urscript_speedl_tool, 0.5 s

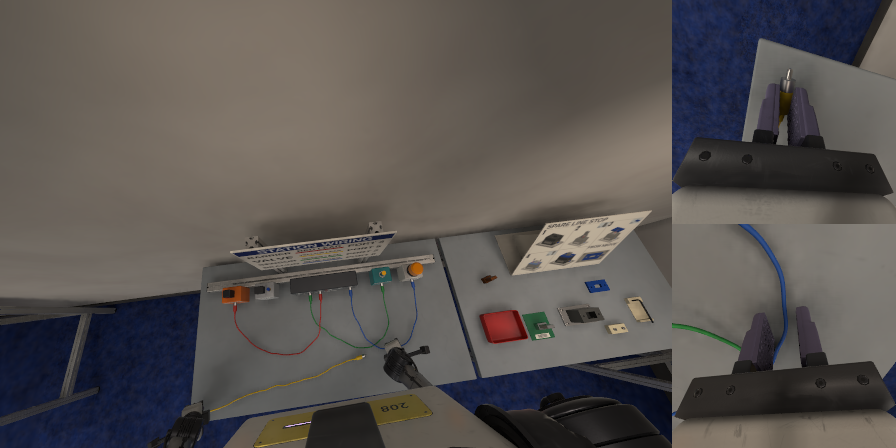R 242 1005 -140, 24 96 12, 45 0 -89, 26. L -494 991 -344, -32 94 -7, -22 0 98, 13. Base. Camera 1032, 0 93 36, 100 0 0

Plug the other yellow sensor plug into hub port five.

speedl(in_tool([-0.155, -0.046, -0.116, -0.06, 0.06, 0.20]), a=5) # right
rq_move(184) # right
speedl(in_tool([0.000, 0.000, 0.000, 0.00, 0.00, 0.00]), a=5) # left
rq_move(255) # left
set_base([0.000, 0.000, 0.000])
